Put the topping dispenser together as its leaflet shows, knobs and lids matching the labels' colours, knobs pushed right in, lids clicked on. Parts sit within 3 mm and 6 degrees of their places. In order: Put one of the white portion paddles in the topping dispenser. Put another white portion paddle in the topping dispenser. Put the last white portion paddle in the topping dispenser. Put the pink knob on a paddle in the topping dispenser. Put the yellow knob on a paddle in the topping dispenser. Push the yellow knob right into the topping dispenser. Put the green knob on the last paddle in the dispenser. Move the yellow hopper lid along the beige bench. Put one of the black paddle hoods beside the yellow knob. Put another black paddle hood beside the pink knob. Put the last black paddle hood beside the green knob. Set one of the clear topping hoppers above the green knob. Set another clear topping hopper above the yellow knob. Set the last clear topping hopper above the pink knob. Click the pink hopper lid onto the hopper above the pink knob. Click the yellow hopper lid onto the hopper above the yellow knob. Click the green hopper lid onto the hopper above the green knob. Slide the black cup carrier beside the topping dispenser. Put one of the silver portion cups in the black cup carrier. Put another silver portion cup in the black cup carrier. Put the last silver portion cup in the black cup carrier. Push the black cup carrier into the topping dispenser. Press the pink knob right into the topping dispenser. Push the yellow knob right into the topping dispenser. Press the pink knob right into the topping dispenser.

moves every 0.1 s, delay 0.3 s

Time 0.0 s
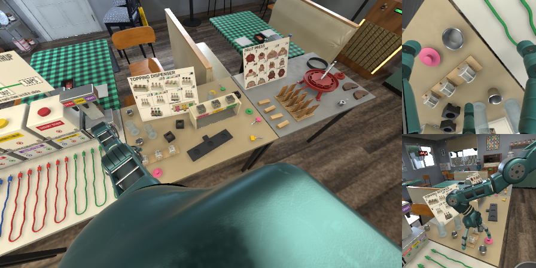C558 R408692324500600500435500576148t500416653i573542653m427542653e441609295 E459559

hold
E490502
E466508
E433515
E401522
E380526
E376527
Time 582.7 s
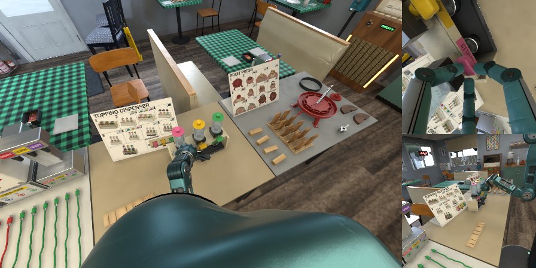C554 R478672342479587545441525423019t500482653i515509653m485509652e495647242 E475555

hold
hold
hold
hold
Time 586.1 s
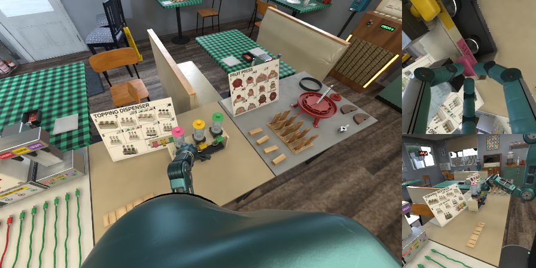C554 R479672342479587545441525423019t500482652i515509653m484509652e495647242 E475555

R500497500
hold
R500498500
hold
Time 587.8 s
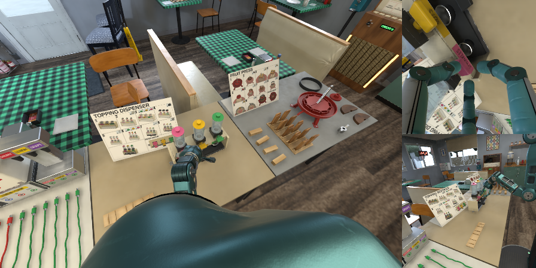C554 R485669336480589542438521424030t500476653i520512653m480512652e495647239 E475555

R521507490494506500500t500498500i502501500m498501500
R520507490494507500500t500493500i506504500m494504500
R518508490494508500500t500498500i502501500m498501500
R519508490494509500500t500493500i506504500m494504500
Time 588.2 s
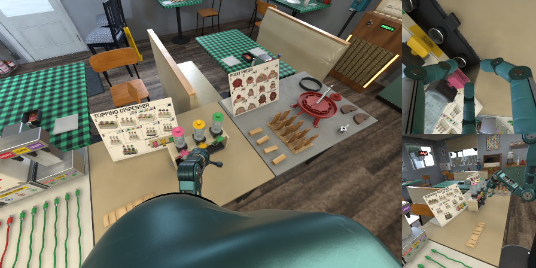C554 R493671332483592535432515428041t500471653i525514653m475514653e495647239 E475555

R520508489494509500500t500499500i502501500m498501500
R519508489494508499500t500494500i506504500m494504500
R518508490494508499500t500499500i502501500m498501500
R518508490494508499500t500493500i506504500m494504500
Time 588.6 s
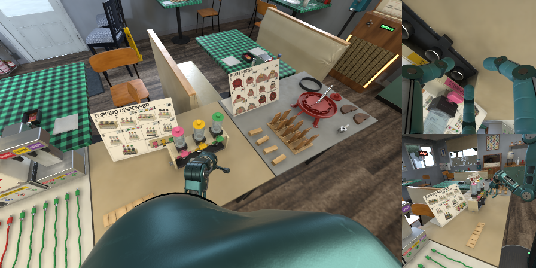C554 R502674327486595528424508435052t500465653i530517653m471517653e494647239 E475555

R518507491494509499500t500498500i501501500m498501500
R518507491495509500500t500493500i506503500m494503500
R518507491496509500500t500498500i502501500m498501500
R518507490496509499500t500493500i506504500m494504500
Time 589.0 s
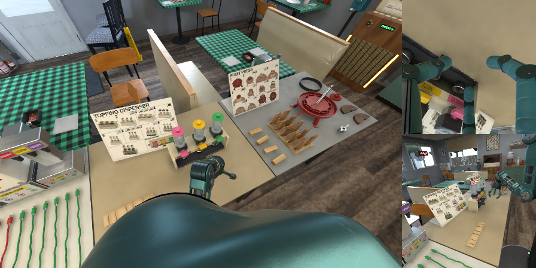C554 R510678322490597521417503445062t500461653i534520653m466520653e494647240 E475555

R518507491496509499500t500498500i502501500m498501500
R514506493496507499500t500493500i506503500m494504500
R510504495497505499500t500490500i509505500m491505500
Rt500485500i514508500m486508500
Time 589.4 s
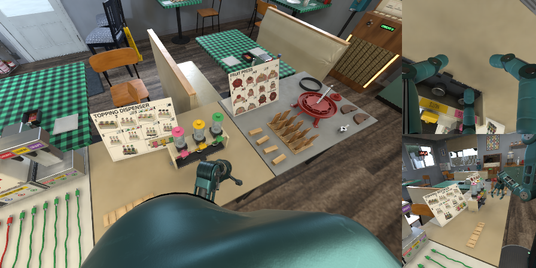C554 R518681318493598516410500457072t500456653i538522653m462522653e493647241 E475555

R501500500500501500500t500483500i516509500m484509500
R500500500t500482500i517510500m484510500
Rt500482499i516509499m484509499
Rt500484500i516509499m484509499
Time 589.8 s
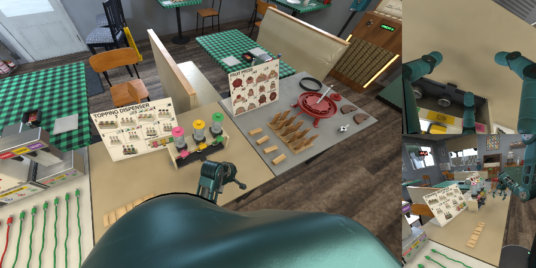C554 R522683315494599512407499464093t500444653i547527653m453527653e493647242 E475555

hold
Rt500492500
hold
Rt500499499
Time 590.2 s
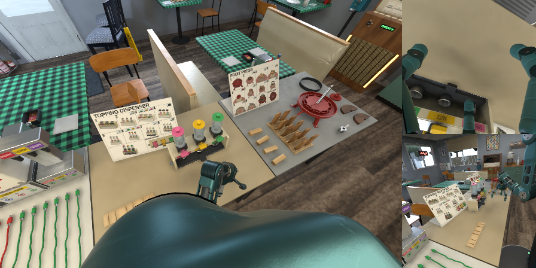C554 R523683316494599513407499464144t500420653i570540652m430540652e493647242 E475555

Rt500501500
hold
hold
hold
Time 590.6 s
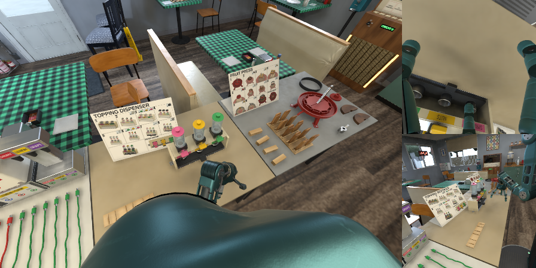C554 R523683316494599513407499464148t500415652i573542652m427542652e493647242 E475555

hold
hold
hold
hold
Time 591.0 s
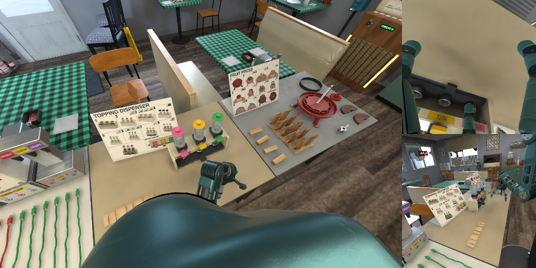C554 R523683316494599513407499464148t500416653i573542652m427542652e493647242 E475555

hold
hold
hold
